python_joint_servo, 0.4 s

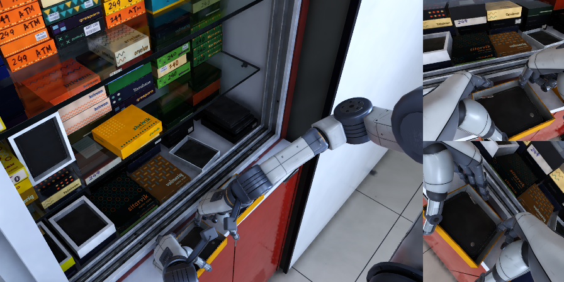R joints 67 19 -98 87 39 -57 66, 464 19 24, -11 -2 -99, 94 33 -11, 63, tips 15 -6 125, 14 101 125, 6 43 74, -10 40 66, -21 39 60. L joints 17 42 -38 97 44 -38 46, 469 112 30, 2 -55 -84, -100 -4 0, 96, tips 13 15 121, 21 -106 124, 4 -106 125, -12 -107 122, -28 -104 103. Torso joints 594. Camera 98 424 864, 49 -53 -69, -74 -68 -1
right.servo_j([1.164, 0.334, -1.713, 1.514, 0.689, -0.999, 1.147])
right.gripper.move(0.063)
right.move_thumb(0.015, -0.006, 0.125)
right.move_index(0.014, 0.101, 0.125)
right.move_middle(0.006, 0.043, 0.074)
right.move_ring(-0.010, 0.040, 0.066)
right.move_little(-0.021, 0.039, 0.060)
left.servo_j([0.290, 0.725, -0.659, 1.698, 0.768, -0.662, 0.797])
left.gripper.move(0.096)
left.move_thumb(0.013, 0.015, 0.121)
left.move_index(0.021, -0.106, 0.124)
left.move_middle(0.004, -0.106, 0.125)
left.move_ring(-0.012, -0.107, 0.122)
left.move_little(-0.028, -0.104, 0.103)
torso.move(0.594)

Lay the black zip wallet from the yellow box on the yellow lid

right.servo_j([1.163, 0.328, -1.715, 1.504, 0.697, -0.996, 1.140])
right.move_thumb(0.015, -0.007, 0.124)
right.move_index(0.015, 0.099, 0.125)
right.move_ring(-0.010, 0.041, 0.066)
right.move_little(-0.021, 0.039, 0.059)
left.servo_j([0.289, 0.724, -0.660, 1.697, 0.769, -0.660, 0.795])
left.gripper.move(0.086)
left.move_thumb(0.015, 0.009, 0.124)
left.move_index(0.021, -0.102, 0.125)
left.move_middle(0.004, -0.101, 0.125)
left.move_ring(-0.012, -0.100, 0.122)
left.move_little(-0.027, -0.096, 0.106)
